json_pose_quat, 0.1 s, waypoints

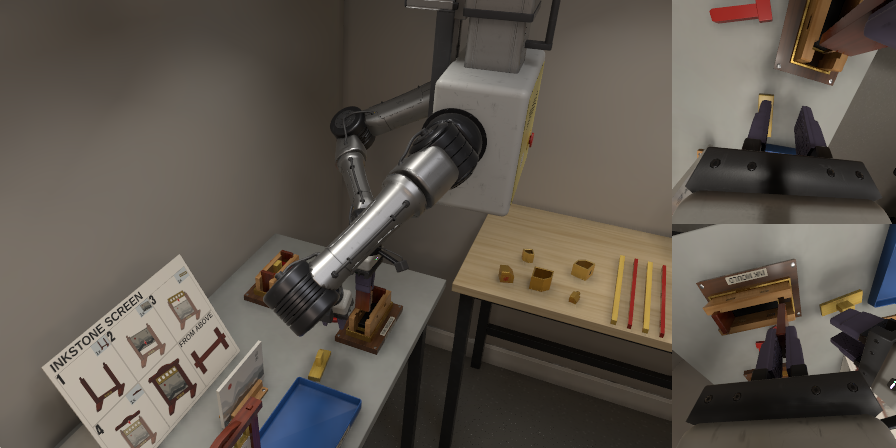R 227 117 174, 0 10 -100, 6 99 9, 9. L 269 212 125, -2 -31 -95, -100 -4 3, 32. Base. Camera -161 1259 1114, 32 -78 -53, -93 -38 0
{"right": {"position": [0.227, 0.117, 0.174], "rotation": [0.002, -0.030, -0.998, -0.048], "gripper": 0.009}, "left": {"position": [0.269, 0.212, 0.125], "rotation": [0.119, 0.714, -0.682, 0.103], "gripper": 0.032}, "base": [0.000, 0.000, 0.000]}

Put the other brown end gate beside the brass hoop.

{"right": {"position": [0.226, 0.124, 0.163], "rotation": [0.000, -0.031, -1.000, -0.005], "gripper": 0.000}, "left": {"position": [0.282, 0.244, 0.096], "rotation": [0.041, 0.736, -0.675, 0.034]}, "base": [0.000, 0.000, 0.001]}
